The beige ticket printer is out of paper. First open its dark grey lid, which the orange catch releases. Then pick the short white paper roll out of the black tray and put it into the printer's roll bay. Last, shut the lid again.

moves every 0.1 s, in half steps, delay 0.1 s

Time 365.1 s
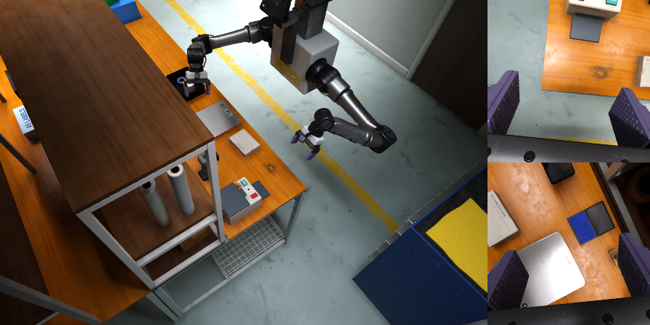C557 R448801547501584445406483471094e447804643 L567804466458588476446497584094e659801480

hold
R500504500 L500504500
R500514500e500514500 L500514500e500514500
R500530500e500530500 L500530500e500530500
R500544500e500542500 L500542500e500542500
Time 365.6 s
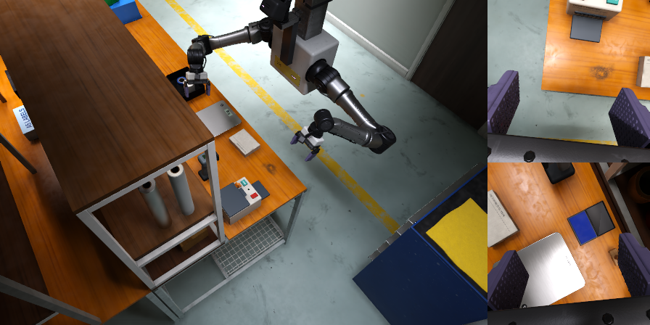C557 R448805547501584445406483472094e447807643 L567807466458588476446497584094e659805481

R500552500e501548502 L500550500e501548502
R500550500e501548502 L500550500e501548502
R500546500e501544502 L500548500e501546502
R500538500e500540500 L500540500e500540500
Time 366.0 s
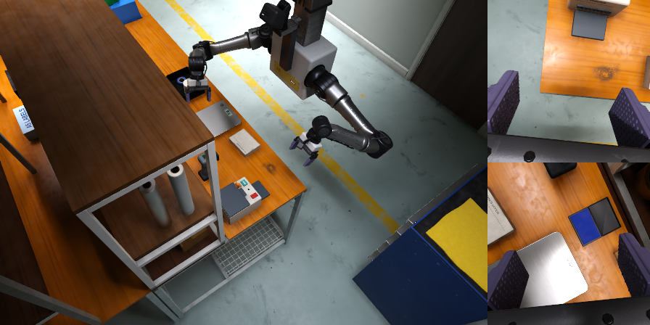C557 R448814547501584445406483472094e447815643 L567817466458588476446497584094e659812481

R500538500e500540500 L500538500e500540500
R500538500e500538500 L500538500e500538500
R500536500e500536500 L500536500e500536500
R500536500e500536500 L500536500e500536500
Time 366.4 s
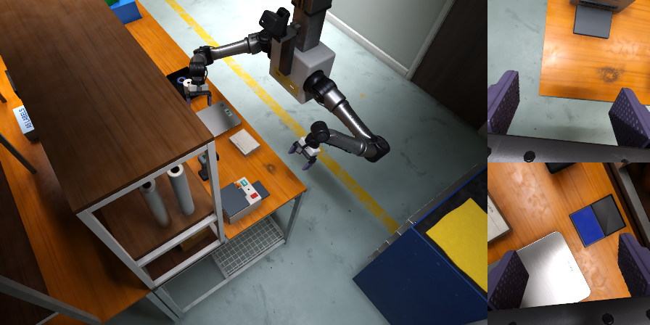C557 R448824547501584445406483471094e447825643 L567826466458588476446497584094e659823481

R500536500e500536500 L500536500e500536500
R500536500e500536500 L500536500e500536500
R500534500e500536500 L500534500e500534500
R500530500e499532498 L500530500e499532498
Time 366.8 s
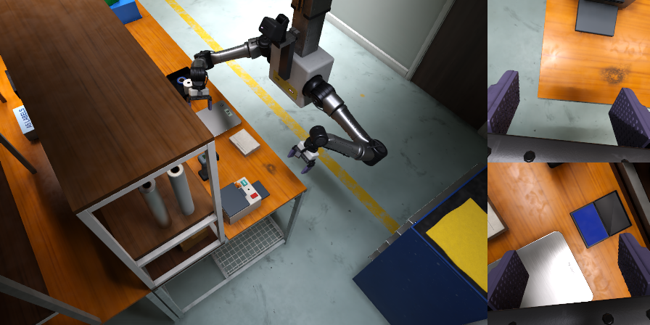C557 R448831547501584445406483472094e447833643 L567834466458588476446497584094e659831481

R500520500e498526496 L500520500e498524496
hold
hold
hold
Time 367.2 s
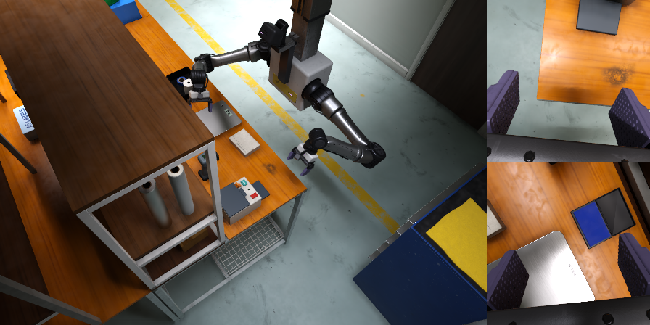C557 R448833547501584445406483471094e447836643 L567836466458588476446497584094e659834480

hold
hold
R512500479497500497460 L491500495503494503460
R525498458494502496460 L480500489508486503460
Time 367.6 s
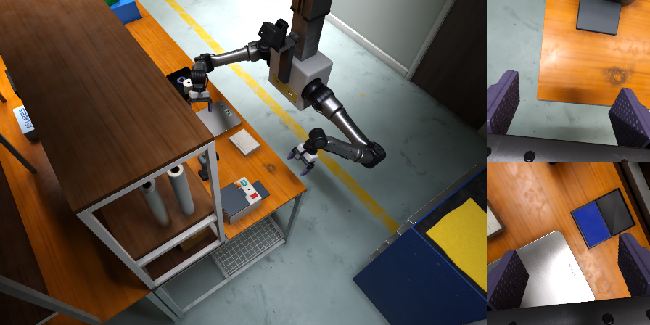C557 R449834546502583445406483472094e447836642 L566837466458588476445496583094e659833480

R537498432489504494460 L470500483511478506460
R547494415485504491500 L461498478515474509460
R554494407482504490460 L455498479518470510460
R555494404482504490460 L452498478519468509463
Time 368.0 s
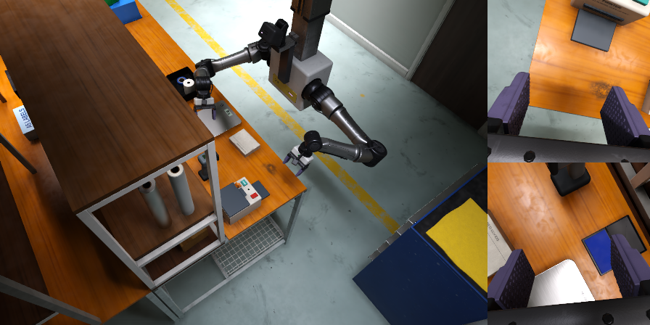C557 R458833529504577437404486476071e450838628 L558836462458588478431485571066e655821476

R555494404482504490460 L452500476520468511500
R554494402482504490460 L453500475518468511500
R554494402482506490467 L453500475518468510500
R553494405482506490500 L452498478519468509500
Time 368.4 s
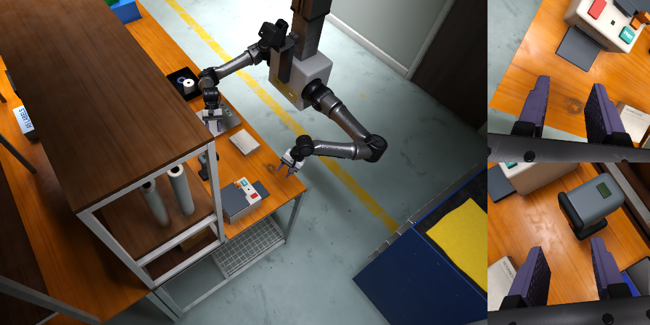C557 R470832508508569428402490481035e457840612 L548836457457588480418471549038e649806473

R553494405483504492500 L452498476520468511500e460444490
R553494405483504492500 L452498476518468511500e458454491
R555492404481506491500 L452498478518466511500e456460491
R552494403481506491500 L452498478518466510500
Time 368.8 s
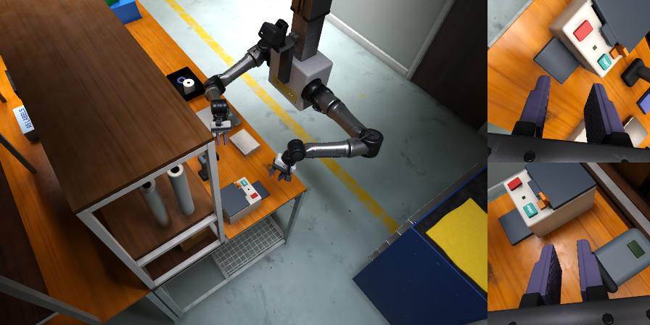C557 R482830487509559420401495485020e467840596 L538836452455587482412459523038e640794471

R551502404482504490500 L452500476518468510500
R547508406485504491500 L450502477518468511500
R539524416489504494500 L448506478520468511500
R528538428489502496500 L444510479519468509500
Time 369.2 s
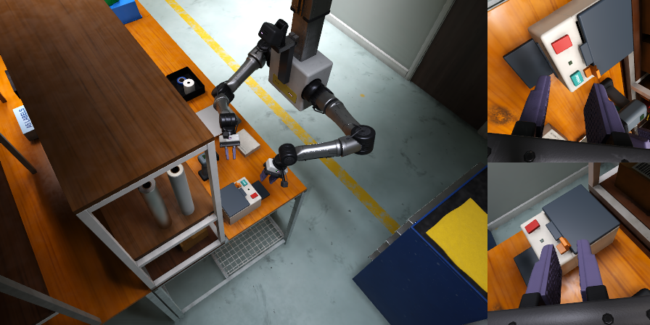C557 R492832468510549414401499488020e479840583 L527836447453587483413452495038e628787469

R514556441 L438522485518470510500
R507562453 L434538491515474509500
R500554467 L437554502510484507500e431502490
R499538478 L447562513503492503500e439508491
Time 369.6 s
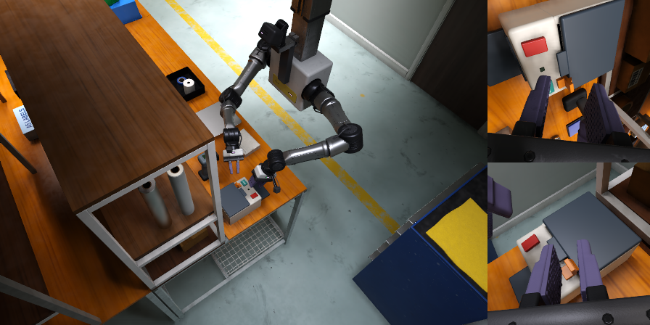C557 R495844457510547412401500488020e488842577 L513844444451586484418449474038e613784468

R498522490 L461556516
L475540512
L486520504
hold
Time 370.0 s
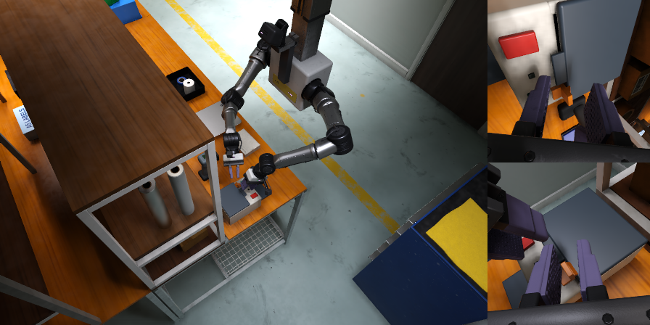C557 R494847455510547412401500488020e490842576 L507853447451586484419449473038e606785467

hold
hold
R506514495 L500514500
R512528492 L497528499
R514538491 L494538496e478504499
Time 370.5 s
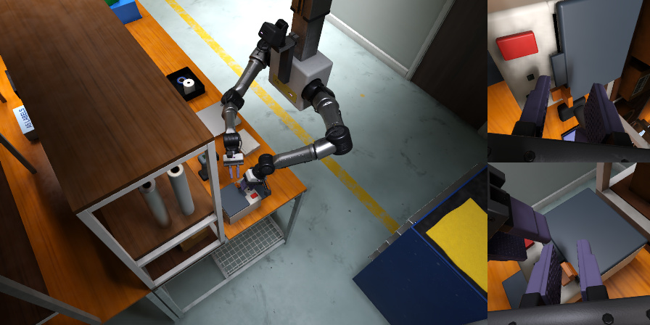C557 R495849455510547412401500488020e491843575 L507855447451586484419449473038e604786467

R510538493499500498500 L489538496e470496503
R505532496 L488530497e472498502
R502520499 L491520495e480502500
R508510503 L493512494
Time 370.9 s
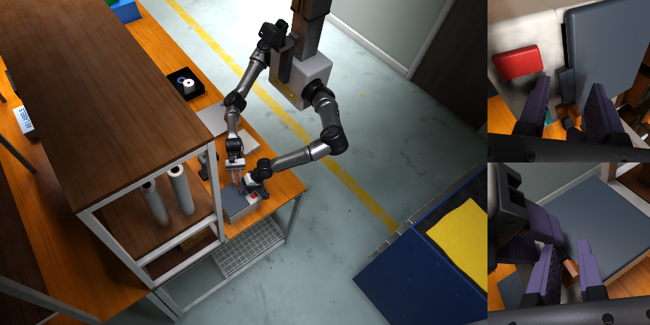C557 R497856454510547412401501488020e493846575 L505862446451586484419449473038e599786467

R512504508 L494504496
R513502509 L494502496
R510500508 L493500494
L494496496
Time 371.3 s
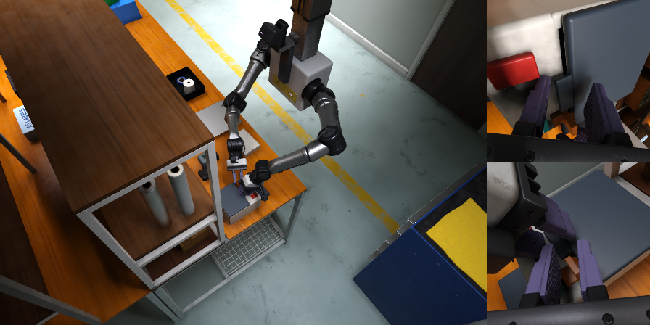C557 R499856455510547412401500489021e493848576 L504863445452586484418449473038e598786467

L497488497499500503500
L497480497498500505500
R503498501 L495472498497500508500
R496488511 L493466494496500511500
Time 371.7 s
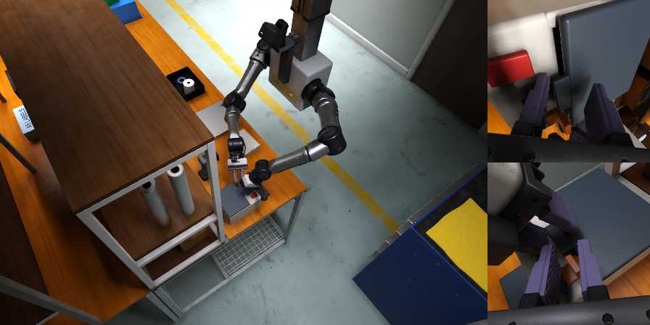C557 R499856455510547412401500489021e492848577 L504861445451585483419448473039e598785467

R487474524500500500540 L490462493495500513500
R480462533503502501540 L485454491494500516500
R481454535506504499540 L481450487494502516500
R490440540513508500540e473482513 L472444482495502513500
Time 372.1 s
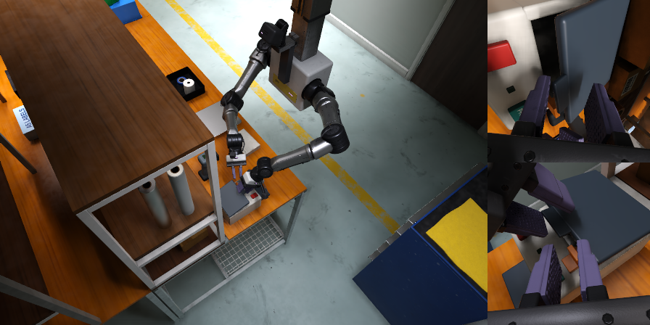C557 R497851461509548413401500490020e486848581 L502852443443579480425439474038e602783468

R497430546518512501540 L468444477497500508500
R503428545520514500540 L461444474498500505500
R503434540521514502540 L458446471499500507500
R503450530518510501540 L453452469499500507500
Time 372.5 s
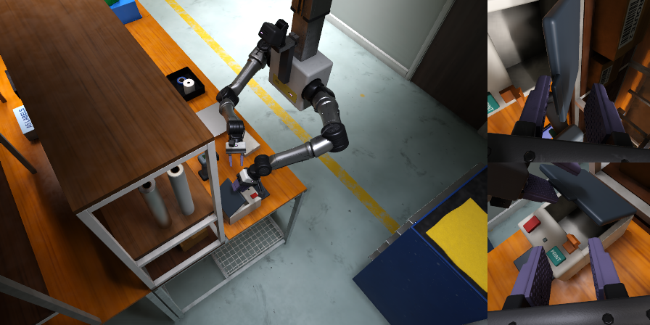C557 R496836470502558419400501498049e481840582 L495840438438576479428435476038e598782468

R503466521511506499534 L450458468498500505500e458512500
R501484511 L449468466498500505500
R499494503503502501500 L448478464498500505500
R500500500 L452486467498500505500
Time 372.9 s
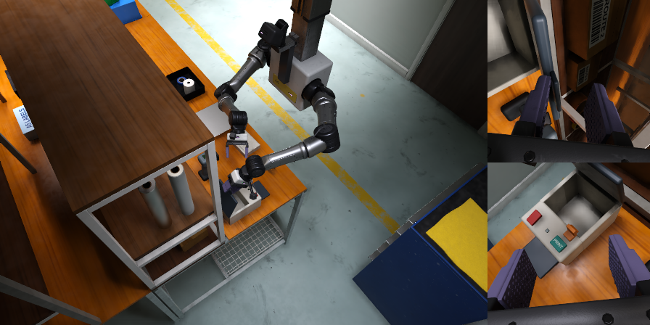C557 R496830474498564423400500502085e480836581 L484832431435573479431432477038e588785469

L457490469498500505500
L467496476497500503500
L475500483
L485500491
